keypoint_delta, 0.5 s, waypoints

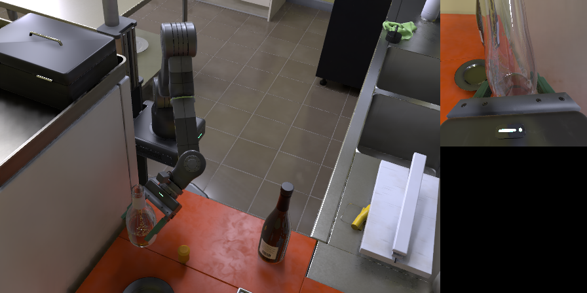R -162 967 718, -62 49 -61, -76 -20 61, 79. Camera 1106, 4 68 74, 100 -7 0

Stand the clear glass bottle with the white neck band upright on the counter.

R490542508508446475518485461
